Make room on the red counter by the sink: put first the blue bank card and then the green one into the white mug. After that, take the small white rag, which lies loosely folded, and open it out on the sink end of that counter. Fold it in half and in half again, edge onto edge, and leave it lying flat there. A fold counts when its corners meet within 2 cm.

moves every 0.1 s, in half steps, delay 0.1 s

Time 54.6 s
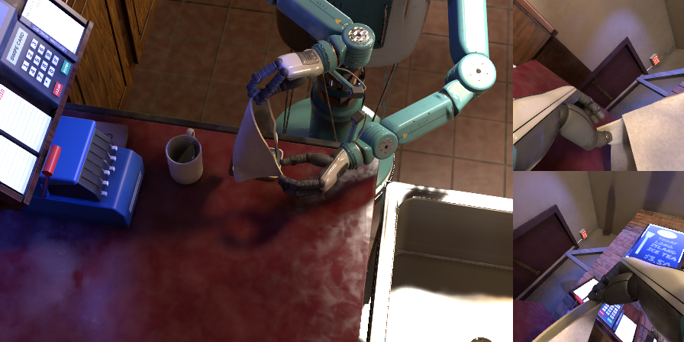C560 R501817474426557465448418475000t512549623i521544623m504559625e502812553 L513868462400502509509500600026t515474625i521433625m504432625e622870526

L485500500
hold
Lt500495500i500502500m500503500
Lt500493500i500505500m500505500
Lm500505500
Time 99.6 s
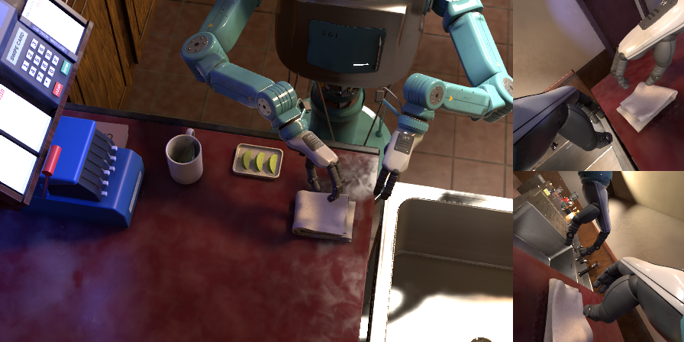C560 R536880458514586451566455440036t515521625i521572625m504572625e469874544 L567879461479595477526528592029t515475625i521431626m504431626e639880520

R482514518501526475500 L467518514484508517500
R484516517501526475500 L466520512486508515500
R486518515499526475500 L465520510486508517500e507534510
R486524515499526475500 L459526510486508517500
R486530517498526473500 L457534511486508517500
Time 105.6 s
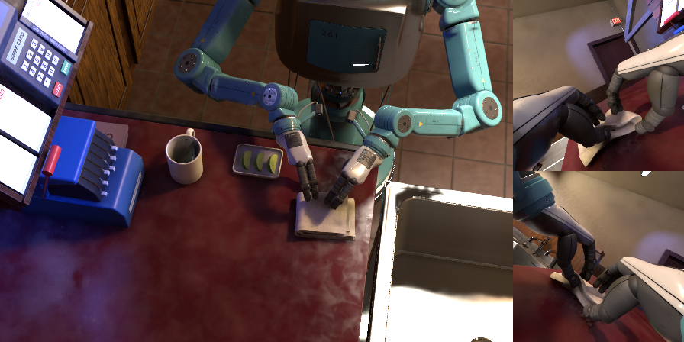C560 R530893465525575439507436423036t515521625i521572625m504572625e462901555 L541892459448575460525558577017t515469624i521437625m504437625e633902524

L499492498t500499500i500502500
Lt500499500
hold
hold
R502498491t500495500i500505500m500505500 Lt500495500i500504500m500505500
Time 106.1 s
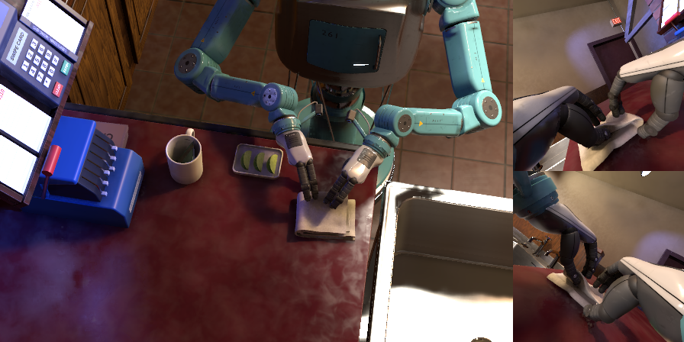C560 R530893465525575439507436423036t515521625i521572625m504572625e462901555 L541891459448575460525558577015t515469624i521439625m504438625e633901524

R501496483t500494500i500506500m500506500
R502494479 L502502501t500495500i500504500m500505500
R501494477500502500500 Lt500495500i500504500m500505500
R502496479 L501502504t500495500i500504500m500505500
R500498479 L501502504t500495500i500505500m500505500
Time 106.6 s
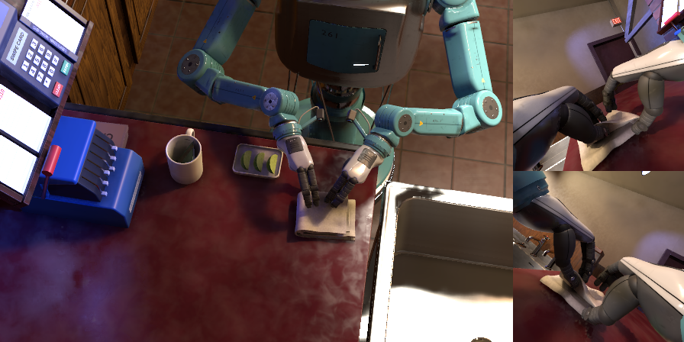C560 R530892460525576439507436423047t515516625i521578625m504578626e464900553 L541891459448575460525558577005t515463625i521443625m504444626e633902524

R499502482 L501504504t500493500i500506500m500506500
R500506485 Lt500492499i500506499m500507499
R500508492 L501502502t500496499i500508499m500508499
R499508496 Lt501488496i499508497m501506497
Lt503474490i498516494m501510495
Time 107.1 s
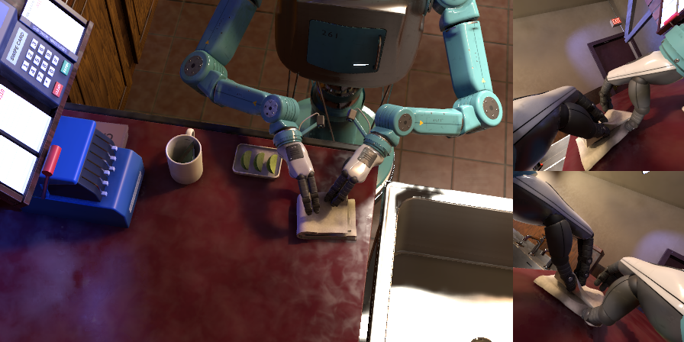C560 R530893457525575439507436423047t515516625i521578625m504578626e466900551 L542892460448575460525558577002t515464626i522447626m503448627e633902524

Rt500499500 Lt505460482i497523489m501513492
Lt505457478i497526486m501515491
Rt499498500
Rt499497500
L501500498i497525487
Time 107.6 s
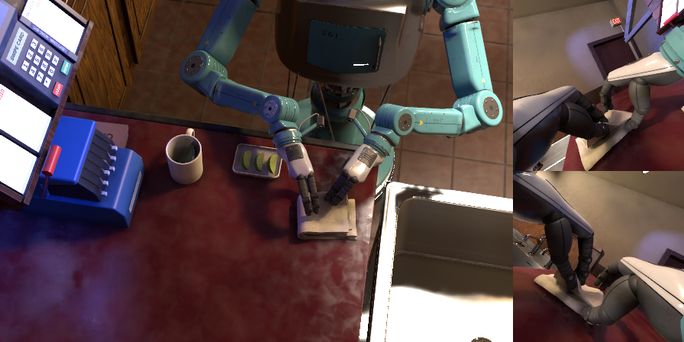C560 R530893457525575439507436423046t516517624i521578625m504578626e466900551 L542892460448575460525558577000t515462626i522448626m505448627e634902524

Rt499496500 L507502494e510494499
Re496494499 L510504493
L512504492
Rt499496500 L510502493
L510502493
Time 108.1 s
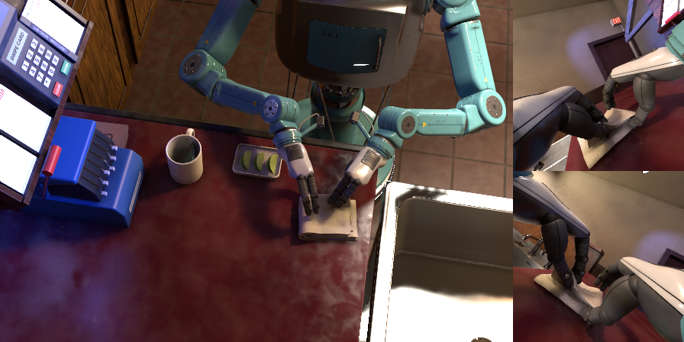C560 R530893457525575439507436423047t515516624i521578625m504578626e466899551 L544892459448575460525558577000t515462626i521447626m505448627e635901524

Rt499496500 L510502493
L512502492
Rt499495501 L509502495
hold
hold
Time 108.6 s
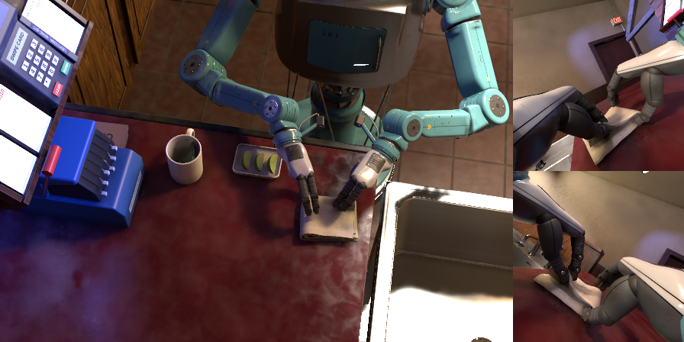C560 R530893457525575439507436423047t515516624i521578625m504578626e466899551 L546893457448575460525558577000t515462626i521447626m505448627e637901525

Rt498495500
hold
hold
L504502499
L508502500
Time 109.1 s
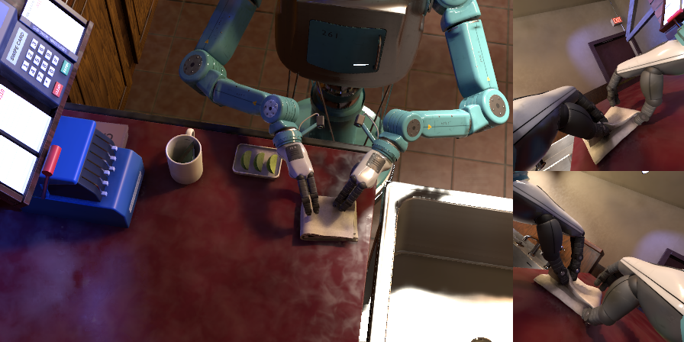C560 R530893457525575439507436423048t515516624i521578625m504578626e466899551 L546893457448575460525558577000t515462626i521447626m505448627e637901525

Rt499495500 L510504499
L508504500
L505506503
L503506503
hold
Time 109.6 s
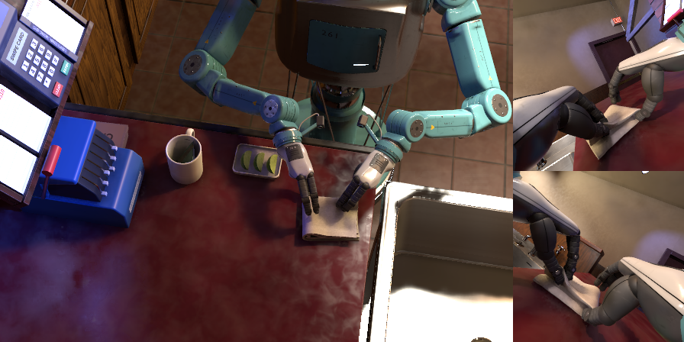C560 R530893457525575439507436423048t515515624i521578625m504578626e466899551 L548894458448575460525558577000t515462626i521447626m505448627e639902526

L500502500
hold
Rt499495500
hold
L499500498t505463482i498522489m500512493
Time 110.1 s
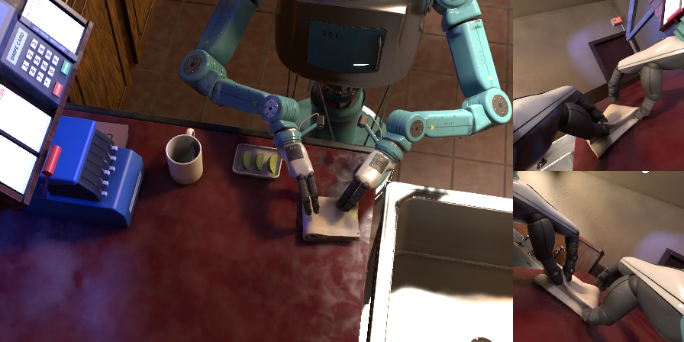C560 R530893457525575439507436423048t515515624i521578625m504578626e466899551 L548894458448575460525558577000t515462626i521447626m505448627e639902526

L499498496t502483492i499506496m500499497
L498496494t501507498i500486501m500487500
L498496494t501516499i500482500m501484500
L498496494t501519499i500481499m501484499
L498496494t500514500i500489499m501489499
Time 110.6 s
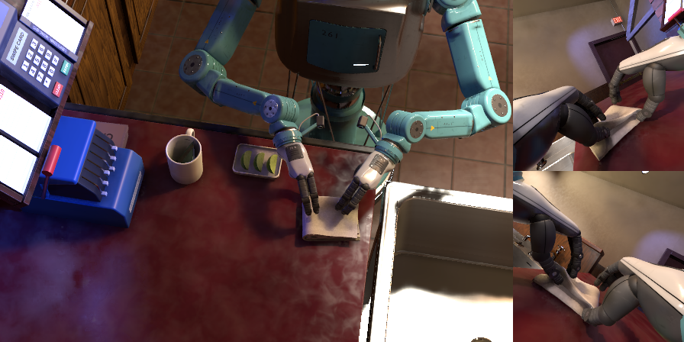C560 R530893457525575439507436423048t515515624i521578625m504578626e466899551 L548894457448575460525558577020t515470624i521434626m503436626e639902525

L498496501t500505500i500497499m501494499
L501498510m500498500
L503498518t500499500
L504498520
L504498520
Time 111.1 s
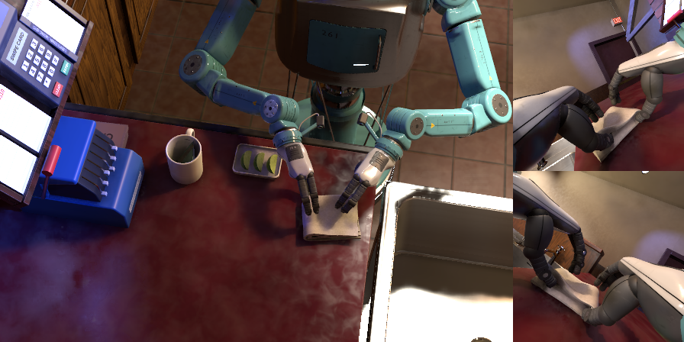C560 R530893457525575439507436423048t515515624i521578625m504578626e466899551 L548893459448575460525558577035t516478624i521428625m504428625e639902525

L505496517
L515488516505496494500
L533474513512492484500
Rt500495500 L547462509516488476500
L554458505519488473500
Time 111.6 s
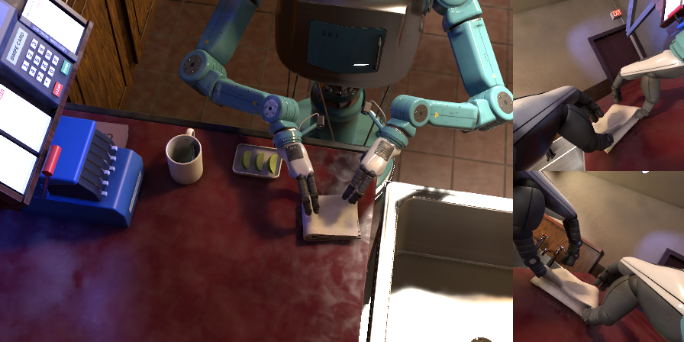C560 R530893457525575439507436423048t515515624i521578625m504578626e466899551 L553889463455581462526553581034t516478624i521428625m504428625e642899525

L554458505519486473500
L554458505519486473500e504430484
L543468504515490479500
L523484501509494489500
L506498500503498495500
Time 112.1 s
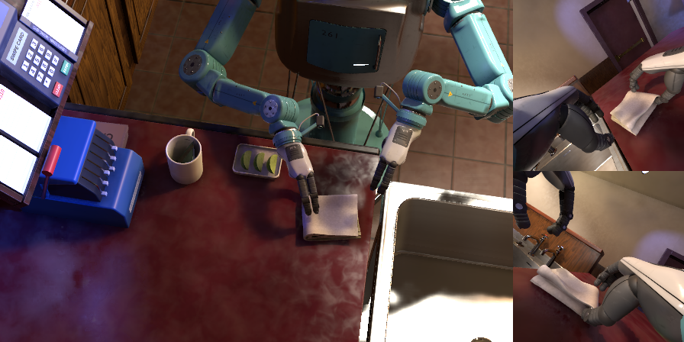C560 R530893457525575439507436423048t515515624i521578625m504578626e466899551 L567880465476593471526535590034t516478624i521428625m504428625e643883521

hold
hold
hold
hold
L497500497
